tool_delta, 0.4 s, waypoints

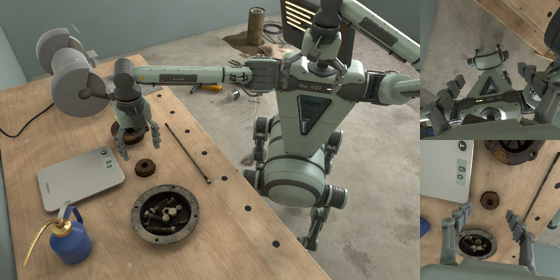R -196 624 611, 0 100 0, 86 0 51, 80. L 271 488 704, 0 100 0, -97 0 25, 116. Camera 715, 0 69 72, 100 0 0

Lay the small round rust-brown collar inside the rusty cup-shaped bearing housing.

R501500555500500500490 L500500500
